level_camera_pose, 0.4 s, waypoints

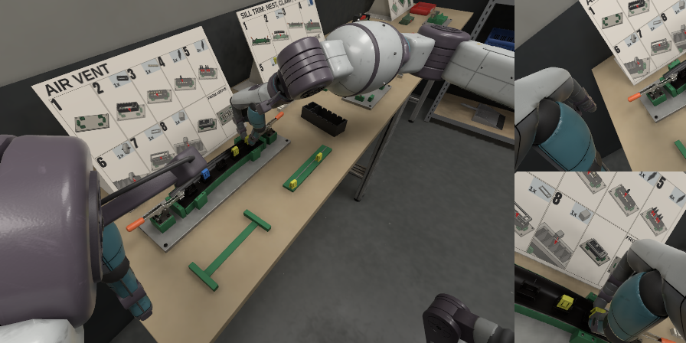R -25 418 535, -6 100 6, -69 -8 72, 0, tips 22 44 153, 24 71 155, 9 56 79. L -187 309 139, 0 100 0, 78 0 -63, 83, tips 21 14 152, 22 -126 154, 9 -54 93. Camera 493, 0 72 70, 100 0 0
R494604384494600506431492572000t500500500i500500500m500500500 L453577285500600500578500437083t500500500i500500500m500500500

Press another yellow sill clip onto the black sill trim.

R494605384494600505431493572000t502513496i502487495 L453577285499600500578500438083i500497499
